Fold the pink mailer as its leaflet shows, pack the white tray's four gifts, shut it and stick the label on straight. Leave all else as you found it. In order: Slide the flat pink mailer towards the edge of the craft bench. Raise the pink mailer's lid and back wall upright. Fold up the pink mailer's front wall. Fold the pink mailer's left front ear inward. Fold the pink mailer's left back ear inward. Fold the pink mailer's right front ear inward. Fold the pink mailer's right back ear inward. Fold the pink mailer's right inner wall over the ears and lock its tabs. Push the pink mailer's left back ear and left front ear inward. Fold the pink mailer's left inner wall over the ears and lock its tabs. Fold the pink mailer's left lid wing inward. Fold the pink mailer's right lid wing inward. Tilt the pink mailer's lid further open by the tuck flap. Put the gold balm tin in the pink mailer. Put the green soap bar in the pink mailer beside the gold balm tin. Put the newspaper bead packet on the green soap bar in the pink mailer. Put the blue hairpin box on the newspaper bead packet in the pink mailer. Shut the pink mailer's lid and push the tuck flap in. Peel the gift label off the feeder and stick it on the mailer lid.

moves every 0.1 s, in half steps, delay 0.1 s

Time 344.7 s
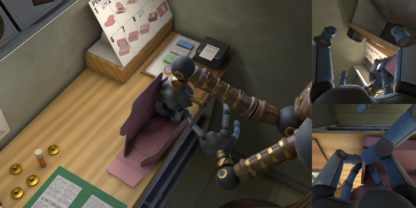C550 R525788482494599510403497475010t500484670i515503669m503514669r487496670e623746440 L562783471492513599468594485196t500610679i610500679m500390679r391500679e643703411

L498504498
L500504498
L502504498
Le495498505
hold
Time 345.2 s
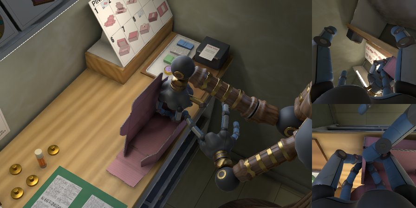C550 R525788482494599510403497475010t500484670i515503669m503514669r487496670e623746440 L562785471492513599468594485196t500610679i610500679m500390679r390500679e643704411

Ri489494493 L500500500
hold
hold
L502500500
L504502501
L504504501
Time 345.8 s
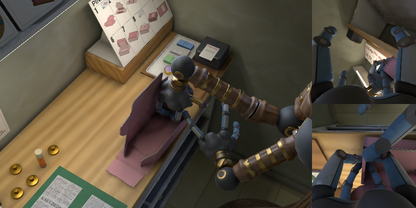C550 R525788482494599510403497475010t500484670i515503669m503514669r487496670e623746440 L562785471492513599468594485196t500610679i610500679m500390679r390499679e642703412

Rt500505497 L502506498r501501500
L500506498
L500506498r503503501
hold
Lr504505502
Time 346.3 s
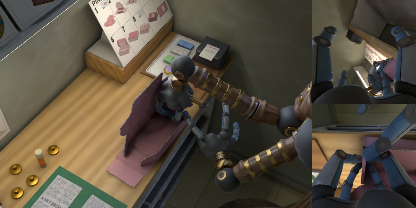C550 R525788482494599510403497475010t500484670i515503669m503514669r487496670e623746440 L562786471491512599467593485196t500610679i610500679m500390679r388497678e642704411

Lr505505502
Lr506506502
hold
L502504498498500498500r506507502
L502508498497500497500r506507502
L502510498495500497500r507507503
L502510498493500494500r508508503
L502510498r510510504
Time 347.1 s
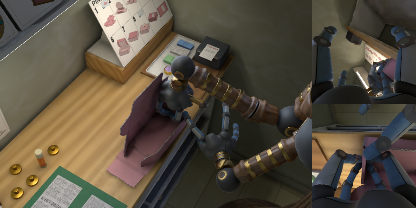C550 R525788482494599510403497475010t500484670i515503669m503514669r487496670e623745440 L562787471491515598466593483196t500610679i610500679m500390679r386497677e642704411

L502510498495502495500r512510504
L502510498493502494500r513511504
L502510498r514512505
L502510500495502493500r515512505
Lr516513505
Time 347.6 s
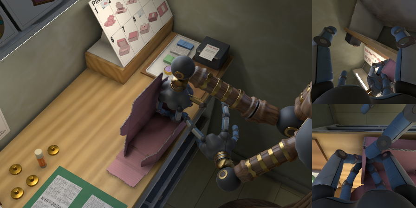C550 R525788482494599510403497475010t500484670i515503669m503514669r487496670e623745440 L562789470490518598466592480196t500610679i610500679m500390679r385497676e643703411

Lr518514506
Lr518515506
L506504501r519515506
L504496501500502490500r520516506e494496509
L504486501502502490500r520516506e496494511
Ri488494493 L502486500r520514506
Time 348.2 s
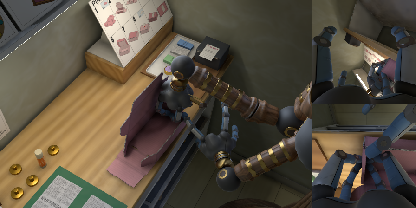C550 R525788482494599510403497475010t500484670i515503669m503514669r487496670e623745440 L562788470490518598465592480196t500610679i610500679m500390679r387500677e643703411

L502492500502502492500r519511505
Rm497490494 L504496499
hold
Lr515507503
Lr514506503
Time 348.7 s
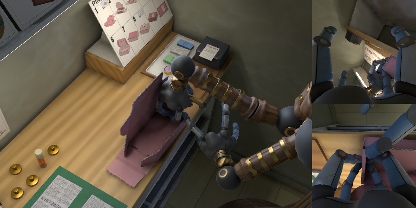C550 R525788482494599510403497475010t500484670i515503669m503514669r487496670e623746440 L562785470490517598467592481196t500610679i610500679m500390679r392507680e644702412

L504504501501502496500r514505503
Rr510508494 L502502500508504493500r513504504
L500500500514504493500
L500498502513502495500r512503503
Rm497491495 L503492505513502497500r510502503e495516487
L508494510511502498500r508501502e499512485
